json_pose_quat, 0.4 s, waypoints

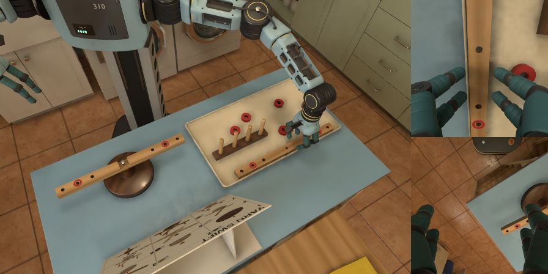R 411 -157 1106, 0 0 -100, 0 100 0, 112, tips 19 -66 131, 19 66 131, -19 66 131, -19 -66 131. L 337 699 850, 0 0 -100, -85 -53 0, 35, tips 19 25 131, 19 -26 131, -19 -25 131, -19 26 131. Base. Camera 903 401 1689, -55 -3 -83, -6 100 1
{"right": {"position": [0.411, -0.157, 1.106], "rotation": [0.001, 0.000, -1.000, 0.001], "gripper": 0.112, "thumb": [0.019, -0.066, 0.131], "index": [0.019, 0.066, 0.131], "middle": [-0.019, 0.066, 0.131], "ring": [-0.019, -0.066, 0.131]}, "left": {"position": [0.337, 0.699, 0.850], "rotation": [0.001, -0.876, 0.482, -0.002], "gripper": 0.035, "thumb": [0.019, 0.025, 0.131], "index": [0.019, -0.026, 0.131], "middle": [-0.019, -0.025, 0.131], "ring": [-0.019, 0.026, 0.131]}, "base": [0.000, 0.000, 0.000]}

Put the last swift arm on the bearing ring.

{"right": {"rotation": [0.002, 0.000, -1.000, 0.000]}, "left": {"position": [0.340, 0.699, 0.827], "thumb": [0.019, 0.026, 0.132], "index": [0.019, -0.025, 0.132]}, "base": [0.000, 0.000, -0.001]}
